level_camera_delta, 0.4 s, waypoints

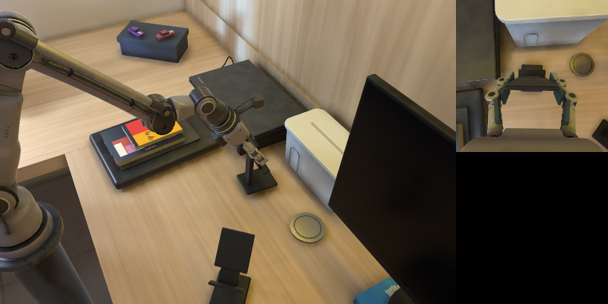R 74 698 709, 52 82 23, 39 1 -92, 69. Camera 839, 0 71 71, 100 -1 0

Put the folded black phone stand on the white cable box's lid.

R518418491500498499491
